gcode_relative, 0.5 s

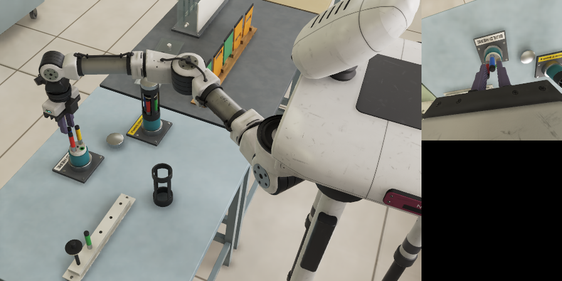R 893 -60 170, 0 0 -100, -3 -100 0, 22. Base. Camera 152 759 1205, 23 -66 -72, -93 -37 5

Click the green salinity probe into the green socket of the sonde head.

G91 G1 X-49.5 Y57.2 Z31.5 A0.0 B0.0 C0.0 S26.8
